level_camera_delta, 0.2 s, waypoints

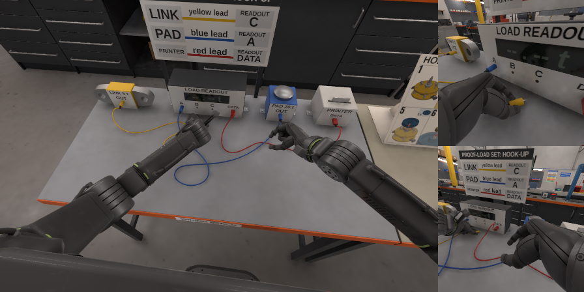R 155 500 359, -60 77 21, 12 -18 98, 11, tips 12 22 105, 13 56 106, 6 36 62, -8 34 55, -18 33 50. L -57 625 531, 42 79 45, 73 0 -68, 4, tips 13 -28 105, 13 -52 106, 6 -36 62, -8 -34 55, -18 -33 50. Base. Head 7 56. Camera 1487, 0 83 56, 100 0 0

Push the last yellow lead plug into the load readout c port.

R500500500500500500499m500500500l500500500 L500501500500500500497t501489497i502511497m500500498r500500497l501500498 B500500500
